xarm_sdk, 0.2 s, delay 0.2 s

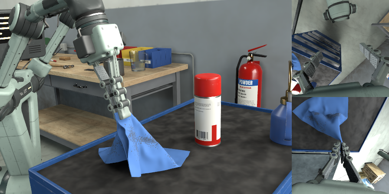R 540 -638 150, 24 -24 -94, 70 -63 34, 3. L 406 -36 245, 0 0 -100, 0 100 0, 116. Camera 576 -1196 331, 3 96 -27, 100 -4 -6
right.set_servo_cartesian([539.8, -637.6, 149.7, 160.1, 0.7, 47.8])
right.set_gripper_position(19)
left.set_servo_cartesian([405.6, -35.9, 244.5, -179.9, 0.0, -180.0])
left.set_gripper_position(850)

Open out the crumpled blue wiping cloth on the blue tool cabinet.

right.set_servo_cartesian([541.2, -644.9, 138.2, 160.8, 1.0, 48.6])
right.set_gripper_position(37)
